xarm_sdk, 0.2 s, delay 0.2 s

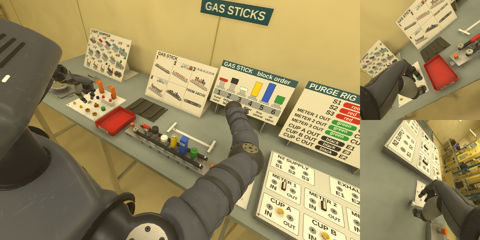R 615 -294 888, -18 6 -98, -31 -95 0, 20, tips 15 22 124, 15 72 125, 7 44 74, -10 40 66, -21 39 59. L 397 390 1036, 0 -1 -100, -100 -1 0, 8, tips 15 -30 124, 15 -64 125, 6 -43 74, -10 -40 66, -22 -39 59. Base. Camera 32 -277 1520, 67 34 -66, 51 -85 8
right.set_servo_cartesian([614.8, -293.5, 888.5, 180.0, 10.8, -17.9])
right.set_gripper_position(181)
right.move_thumb(15.0, 22.4, 124.3)
right.move_index(14.9, 71.6, 125.5)
right.move_middle(6.6, 44.0, 74.0)
right.move_ring(-9.7, 40.2, 65.6)
right.move_little(-21.2, 38.6, 59.1)
left.set_servo_cartesian([396.8, 390.5, 1035.9, -179.8, -0.3, -89.7])
left.set_gripper_position(73)
left.move_thumb(14.8, -30.2, 124.3)
left.move_index(15.4, -63.5, 125.3)
left.move_middle(6.1, -43.4, 74.0)
left.move_ring(-10.2, -40.0, 66.1)
left.move_little(-21.7, -39.2, 59.4)
base.move(0.0, 0.0, 0.0)

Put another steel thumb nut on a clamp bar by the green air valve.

right.set_servo_cartesian([617.7, -293.7, 886.1, 179.9, 11.1, -17.9])
right.move_thumb(15.1, 22.3, 124.3)
right.move_index(14.8, 71.7, 125.4)
right.move_middle(6.5, 43.2, 73.4)
right.move_ring(-9.7, 40.2, 65.8)
right.move_little(-21.0, 38.6, 59.2)
left.set_servo_cartesian([400.3, 390.3, 1034.4, -179.9, -0.3, -89.7])
left.move_thumb(14.9, -30.1, 124.3)
left.move_index(15.3, -63.3, 125.2)
left.move_middle(6.0, -43.4, 74.6)
left.move_ring(-10.2, -40.0, 66.2)
left.move_little(-21.5, -39.3, 59.4)
base.move(-0.1, 0.0, 0.0)
